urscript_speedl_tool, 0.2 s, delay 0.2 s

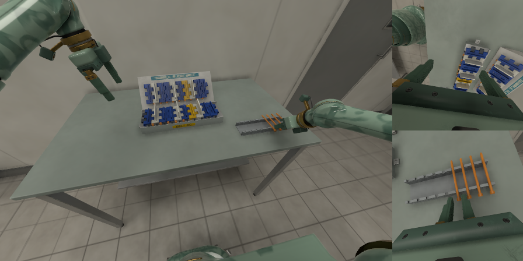R 396 430 445, -11 82 57, 98 0 20, 19. L -278 215 413, 20 98 4, -19 0 98, 110. Base. Head -11 46. Camera 1344, 0 72 70, 100 0 0

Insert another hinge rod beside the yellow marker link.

speedl(in_tool([-0.015, -0.002, 0.024, 0.00, 0.00, 0.00]), a=5) # right
rq_move(210) # right
speedl(in_tool([0.000, 0.000, 0.000, 0.00, 0.00, 0.00]), a=5) # left
rq_move(0) # left
set_base([0.000, 0.000, 0.00])
set_head([0.00, 0.00])
